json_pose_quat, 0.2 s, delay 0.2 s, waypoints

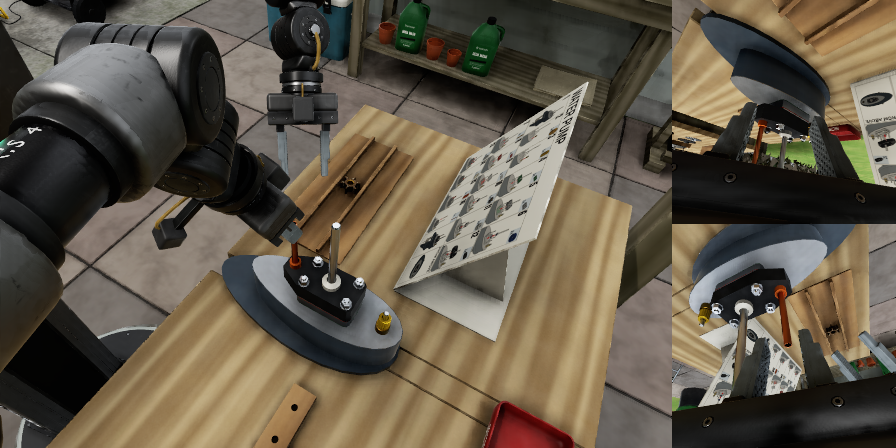R 442 177 1044, 17 40 -90, -92 39 0, 30. L 403 345 980, 27 -57 -78, 91 42 0, 54. Base. Camera 602 -128 1468, -18 61 -77, 94 34 5
{"right": {"position": [0.442, 0.177, 1.044], "rotation": [0.188, -0.537, 0.813, 0.123], "gripper": 0.030}, "left": {"position": [0.403, 0.345, 0.980], "rotation": [0.283, 0.506, 0.795, -0.179], "gripper": 0.054}, "base": [0.000, 0.000, 0.000]}

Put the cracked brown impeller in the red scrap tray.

{"right": {"position": [0.440, 0.174, 1.046], "rotation": [0.187, -0.535, 0.814, 0.123]}, "left": {"position": [0.404, 0.350, 0.978], "rotation": [0.283, 0.501, 0.798, -0.179]}}
